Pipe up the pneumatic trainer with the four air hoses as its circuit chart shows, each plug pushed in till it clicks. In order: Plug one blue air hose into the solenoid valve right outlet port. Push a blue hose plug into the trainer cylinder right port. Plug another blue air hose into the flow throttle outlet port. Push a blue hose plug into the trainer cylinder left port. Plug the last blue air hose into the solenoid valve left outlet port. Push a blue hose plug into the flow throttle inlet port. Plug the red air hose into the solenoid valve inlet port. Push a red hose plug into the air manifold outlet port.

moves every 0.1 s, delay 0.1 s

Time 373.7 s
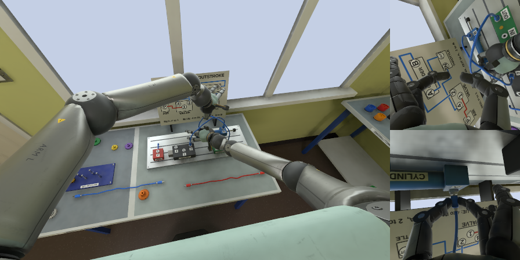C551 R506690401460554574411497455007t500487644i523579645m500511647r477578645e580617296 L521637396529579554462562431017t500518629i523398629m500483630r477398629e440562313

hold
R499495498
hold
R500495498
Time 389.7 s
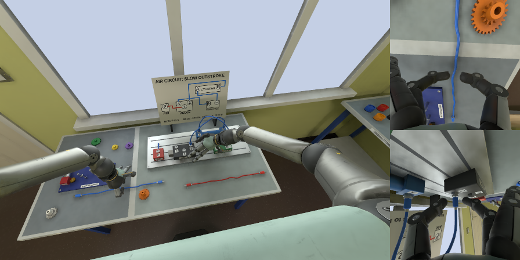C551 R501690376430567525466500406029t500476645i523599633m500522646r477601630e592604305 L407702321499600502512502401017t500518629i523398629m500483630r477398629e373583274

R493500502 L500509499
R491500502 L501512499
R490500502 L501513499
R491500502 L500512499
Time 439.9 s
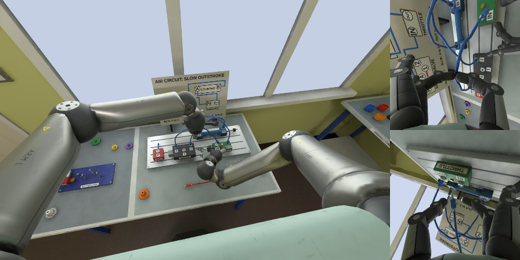C551 R528680362531555577410543505029t500476645i523594636m500522647r477600631e577601314 L501648375505583556492556417000t500511629i523418643m500493631r477418643e429568312

hold
hold
hold
hold
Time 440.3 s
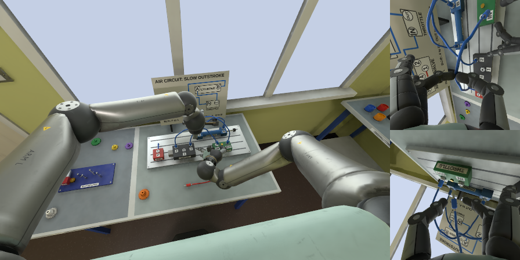C551 R528680362531555577410543505029t500476645i523594636m500522647r477600631e577601314 L501649375505583556492556417000t500511629i523418643m500493631r477418643e429568312

hold
hold
hold
hold
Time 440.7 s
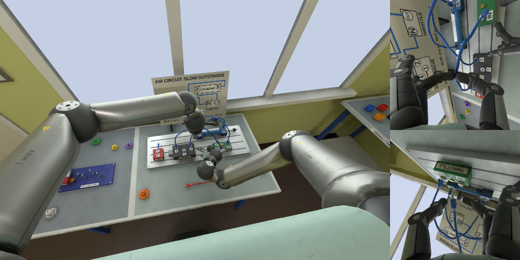C551 R528680362531555577410543505029t500476645i523594636m500522647r477600631e577601314 L501649375505583556492556417000t500511629i523418643m500493631r477418643e429568312

hold
hold
hold
hold
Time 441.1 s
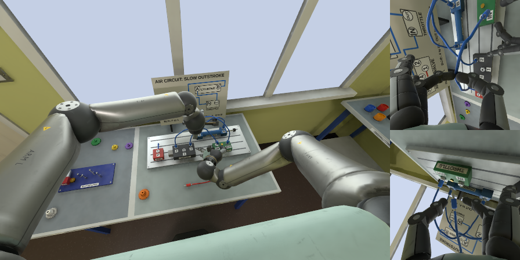C551 R528680362531555577410543505029t500476645i523594636m500522647r477600631e577601314 L501649375505583556492556417000t500511629i523418643m500493631r477418643e429568312

hold
hold
hold
R500498499499500500500
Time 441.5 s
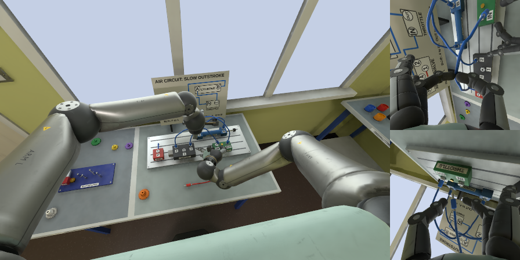C551 R528680362531555577410543505029t500476645i523594636m500522647r477600631e577601314 L501649375505583556492556417000t500511629i523418643m500493631r477418643e429568312

R500497501498500499500
R500496504498501498500 L500499499
R500495506498501497500
R501496507498501497500
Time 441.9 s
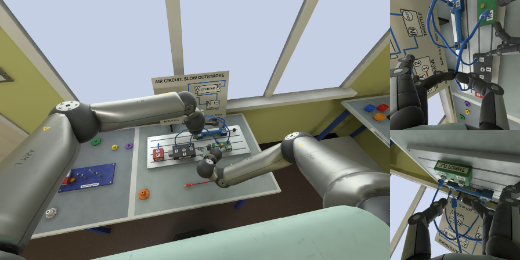C551 R528679364533557575411545505029t500476645i523594636m500522647r477600631e578602313 L501649375505583556492556417000t500511629i523418643m500493631r477418643e429568312

R501498509498501498500
R500498510 L499499498
R500499510
R500499508
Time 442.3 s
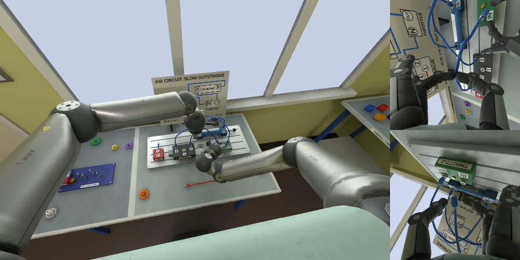C551 R529679369535558574412547505029t500476645i523594636m500522647r477600631e580605310 L501649375505583556492556417000t500511629i523418643m500493631r477418643e429568312

R500499504
R499498502
hold
hold
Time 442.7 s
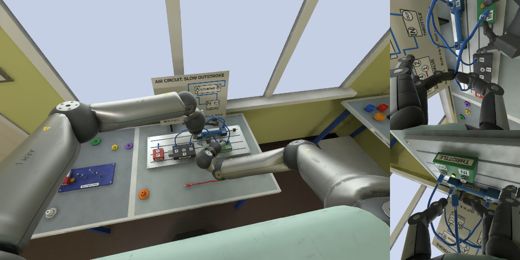C551 R529679371535558574412547505029t500476645i523594636m500522647r477600631e580606309 L501649375505583556492556417000t500511629i523418643m500493631r477418643e429568312

hold
hold
hold
hold
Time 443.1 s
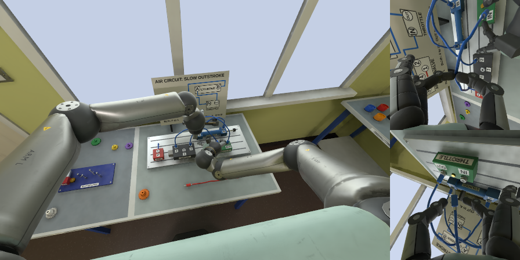C551 R529679371535558574412547505029t500476645i523594636m500522647r477600631e580606309 L501649375505583556492556417000t500511629i523418643m500493631r477418643e429568312

R500500498t500503500i500508493m500497500r500502498
Rt500505500m500494500
Rt500505500
Rt500505500m500494500
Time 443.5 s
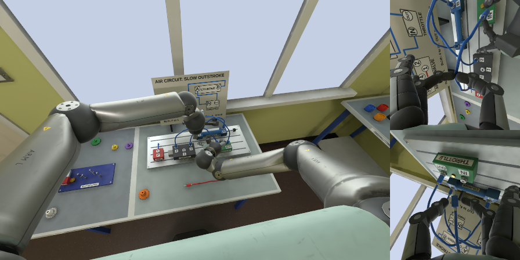C551 R529679371535558574412547505021t500480645i523598633m500518647r477600632e580606309 L501649375505583556492556417000t500511629i523418643m500493631r477418643e429568312

Rt500505500m500494500
Rt500505500m500494500
Rt500505500m500494500
Rt500501500m500498499
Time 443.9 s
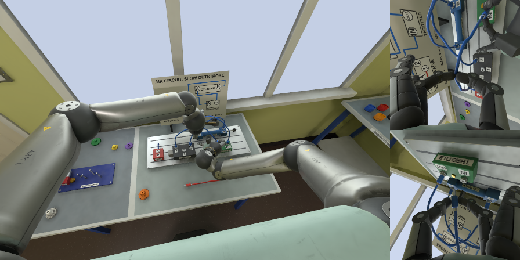C551 R529679371535558574412547505011t500484645i523599633m500513648r477600632e580606309 L501649375505583556492556417000t500511629i523418643m500493631r477418643e429568312

Rt500511495i500502498m500482491r500501499
Rt500521489i500499500m500467480r500499501
Rt500529483i500496503m500459471r500495504
Ri500495504r500494505
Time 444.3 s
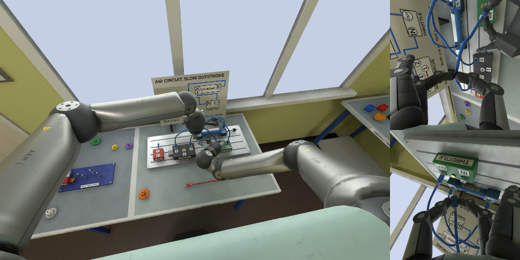C551 R529679371535558574412547505007t500486644i523594636m500511646r477597634e580606309 L501649375505583556492556417000t500511629i523418643m500493631r477418643e429568312

Ri500497502r500493505
Rt500527485i500498501r500494504
Ri500498501
R500499500500500502500i500496503r500495503e500507493 L500499499
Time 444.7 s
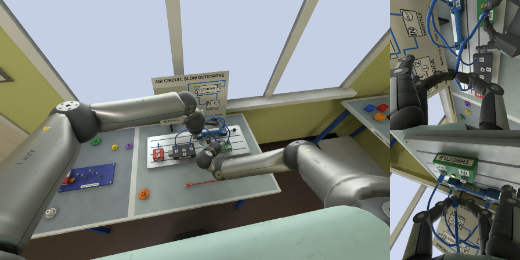C551 R529679371535558574412547505007t500487644i523590639m500511646r477590639e580606309 L501649375505583556492556417000t500511629i523418643m500493631r477418643e429568312

R500500501500501504500i500494503r500495503 L501500499
R501500501501501506500i500496502r500495503 L502501499
R501500502502500507500 L502501499
R501501503502500508500i500496502r500497502 L502501499
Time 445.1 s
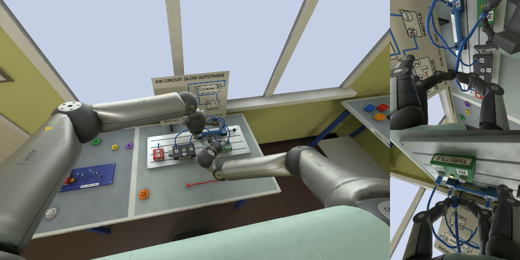C551 R530680372531560574408540506007t500487644i523585642m500511646r477585642e583609304 L502649376505583556492556417001t500511629i523418643m500493631r477418643e430569312

R501501503501501508500 L502502500
R501501502501501508500 L502502500
R500502502501500509500i500497501r500500499 L502502500
R500502502502500509500 L502502499
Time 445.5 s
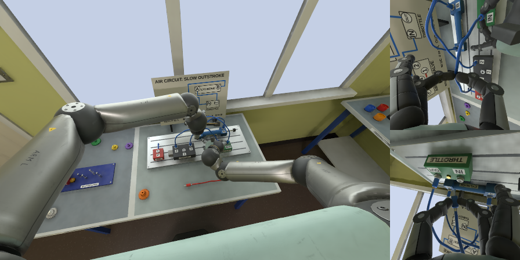C551 R530681374524562574404527507007t500487644i523581644m500511646r477582644e588613297 L503651376505583556492556417001t500511629i523418643m500493631r477418643e431569312

R501502502502501508500t500524487i500497501m500462475r500499500 L502502499
R501502502501501508500t500519491i500496502m500469483r500495502 L502501499e504498501
R500503501501500508500t500513494i500495502m500477489r500493503 L502502500
R500503501501500508500t500512495i500497501m500480490 L502502500
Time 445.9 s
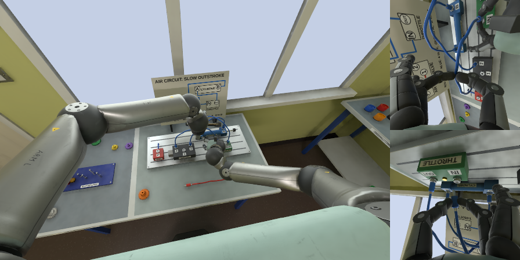C551 R530683375517564575402516509007t500486644i523576646m500511646r477579645e591616291 L504652377505583556492556417001t500511629i523418643m500493631r477418643e433569312

R501504501501501509500i500499500m500479490 L502502499
R501504501502501509500i500502499r500500501 L502501499
R500505501502500508500 L501501499
R499504500501500506500 L501501499
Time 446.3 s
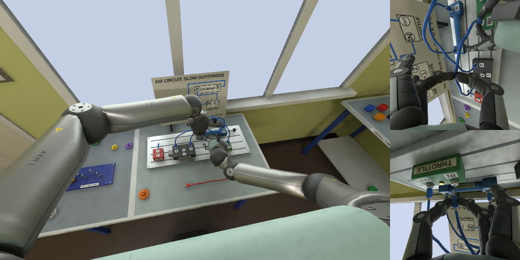C551 R531685377510564577401503510008t500486644i523576646m500511646r477577646e593618286 L505653377505583556492556417000t500511629i523418643m500493631r477418643e434570312

R499503499500500504500r500501499
Ri500501500r500502498 L500499499
R500500499500500501500
Rr500500499
